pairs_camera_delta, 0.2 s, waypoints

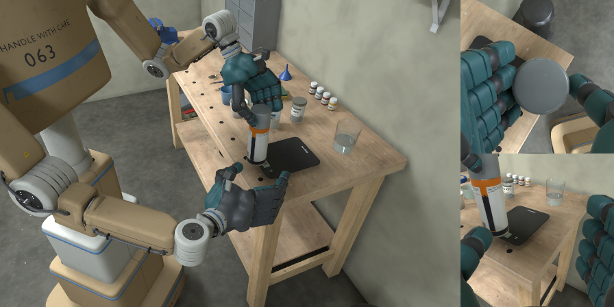R 72 69 860, 57 -42 70, 82 40 -42, 108, tips 0 -69 180, 43 65 183, 14 65 183, -14 65 183, -43 65 183. L 90 -129 988, 45 84 29, -58 52 -63, 57, tips 0 48 180, 43 -35 184, 14 -35 184, -14 -35 184, -43 -35 184. Camera 823, 2 -75 -66

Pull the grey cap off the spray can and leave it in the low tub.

R: position x=+8 y=-19 z=+30 rotation rx=+0.0 ry=-1.9 rz=-1.6 grip=+2 thumb thumb_x=+0 thumb_y=+0 thumb_z=+0 index index_x=+0 index_y=+1 index_z=+0 middle middle_x=+0 middle_y=+1 middle_z=+0 ring ring_x=+0 ring_y=+1 ring_z=+0 little little_x=+0 little_y=+1 little_z=+0 | L: position x=+13 y=+11 z=-48 rotation rx=-0.6 ry=+3.3 rz=+2.3 grip=-15 thumb thumb_x=+0 thumb_y=-24 thumb_z=-5 index index_x=+0 index_y=+11 index_z=-2 middle middle_x=+0 middle_y=+12 middle_z=-2 ring ring_x=+0 ring_y=+12 ring_z=-2 little little_x=+0 little_y=+11 little_z=-2
